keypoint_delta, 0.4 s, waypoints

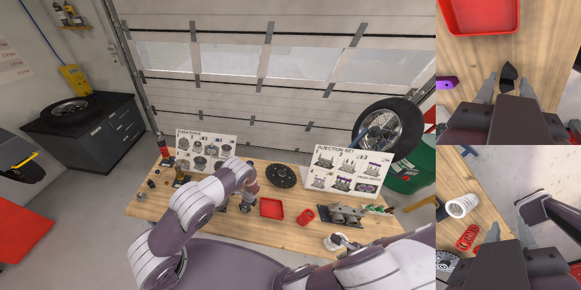R 463 700 78, -1 100 0, -49 0 -87, 40. L 157 842 359, 0 100 0, -42 0 -91, 52. Base. Camera 880, 0 69 72, 100 0 0

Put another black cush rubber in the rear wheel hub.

R501500500498500501498500501 L501500500512499528486499472 B500500500
